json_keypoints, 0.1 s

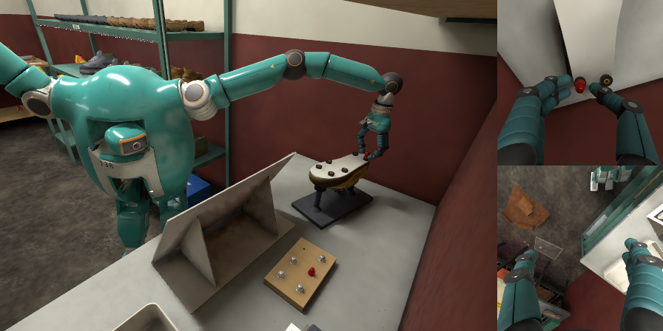R 365 -306 468, 0 0 -100, 0 100 0, 126, tips 0 -75 146, 12 74 147, -12 74 147. L 97 827 204, 0 0 -100, -93 -38 0, 27, tips 0 22 146, 12 -22 147, -12 -22 147. Base. Camera 850 334 600, -86 8 -51, 7 100 4
{"right": {"points": [364.7, -305.7, 587.5, 364.8, -378.8, 467.5, 364.9, -232.7, 467.5], "thumb": [0.0, -74.9, 145.6], "index": [11.5, 73.6, 146.7], "middle": [-11.5, 73.6, 146.7]}, "left": {"points": [97.0, 827.1, 324.2, 75.9, 817.9, 204.2, 119.1, 835.6, 204.3], "thumb": [0.0, 22.2, 145.5], "index": [11.5, -21.6, 146.8], "middle": [-11.5, -21.6, 146.9]}, "base": [0.0, 0.0, 0.000]}

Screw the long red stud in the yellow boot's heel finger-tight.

{"right": {"points": [364.6, -305.9, 587.6, 364.7, -379.0, 467.6, 364.8, -232.9, 467.6]}, "left": {"points": [96.9, 827.4, 321.3, 75.8, 818.3, 201.3, 118.9, 835.7, 201.4], "thumb": [0.0, 22.1, 145.5], "index": [11.5, -22.1, 146.6], "middle": [-11.5, -21.5, 146.9]}}
